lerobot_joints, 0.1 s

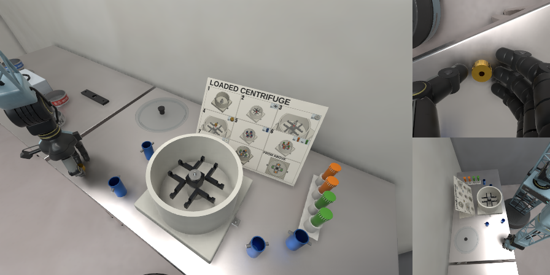R joints -10 49 3 117 -9 14 0, 607 124 23, 0 0 -100, 93 37 0, 38, tips 0 -32 176, 30 29 178, 0 29 178, -30 28 178. Torso joints 580. Camera 111 -277 640, 66 -13 -74, -18 -98 1
{"j1.pos": -10.2, "j2.pos": 48.9, "j3.pos": 3.1, "j4.pos": 116.8, "j5.pos": -9.5, "j6.pos": 14.4, "j7.pos": -0.5, "grip.pos": 25, "thumb_x.pos": 0.0, "thumb_y.pos": -32.2, "thumb_z.pos": 175.7, "index_x.pos": 30.3, "index_y.pos": 28.8, "index_z.pos": 177.9, "middle_x.pos": 0.0, "middle_y.pos": 28.7, "middle_z.pos": 177.8, "ring_x.pos": -30.3, "ring_y.pos": 28.2, "ring_z.pos": 177.9, "t1.pos": 580.3}

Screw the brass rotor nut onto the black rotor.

{"j1.pos": -10.3, "j2.pos": 48.9, "j3.pos": 3.0, "j4.pos": 116.9, "j5.pos": -9.5, "j6.pos": 14.3, "j7.pos": -0.5, "grip.pos": 18, "thumb_x.pos": 0.0, "thumb_y.pos": -28.2, "thumb_z.pos": 174.7, "index_x.pos": 30.3, "index_y.pos": 26.8, "index_z.pos": 177.9, "middle_x.pos": 0.0, "middle_y.pos": 26.7, "middle_z.pos": 177.8, "ring_x.pos": -30.3, "ring_y.pos": 26.2, "ring_z.pos": 177.9, "t1.pos": 580.2}
